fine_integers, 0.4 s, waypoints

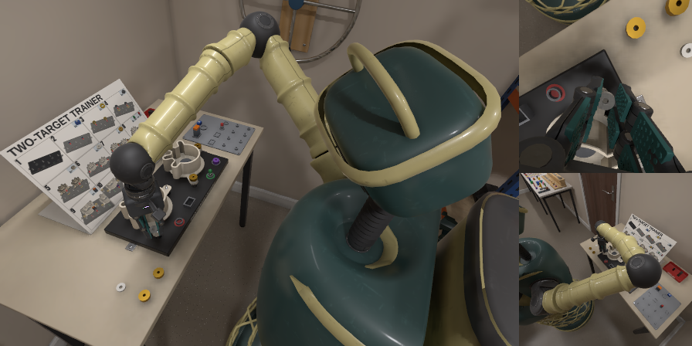R 512 82 92, 0 0 -100, 54 84 0, 18. Base. Camera 101 324 737, 31 -64 -70, -85 -51 9
51188,8230,9175,-8772,-30166,-73,1819,0,0,0

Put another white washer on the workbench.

50321,13324,7921,-8751,-30195,-56,16,14,8,-3
